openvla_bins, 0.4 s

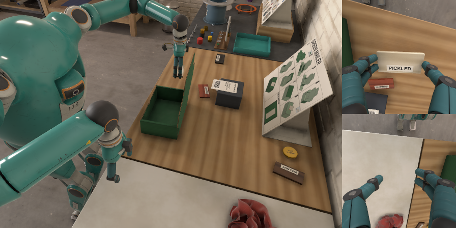R -147 150 704, 1 61 79, 17 -78 60, 69, tips 0 -44 146, 12 42 147, -12 42 147. L 39 -223 1189, -1 72 69, 12 -69 72, 95, tips 0 59 146, 12 -53 147, -12 -53 147. Base. Camera 742, 1 -72 -70

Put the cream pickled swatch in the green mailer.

128 128 128 128 128 128 141 128 128 128 128 128 128 128 128 128 116 151 74 128 137 136 162 128 128 128 128 128 128 128 128 128 128 128 128
